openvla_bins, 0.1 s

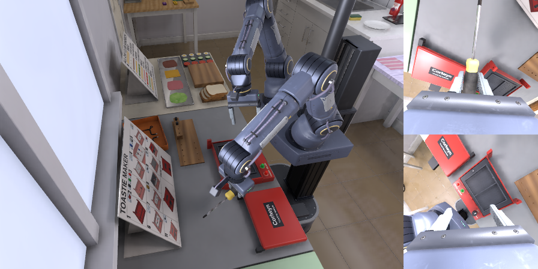R 174 -53 981, 21 84 50, -93 0 38, 90. L 117 186 848, 12 56 82, -63 -60 50, 32. Base. Camera 1691, -1 -73 -69

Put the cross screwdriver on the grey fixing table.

130 133 129 131 118 125 209 126 139 128 123 133 137 1 128 128 128
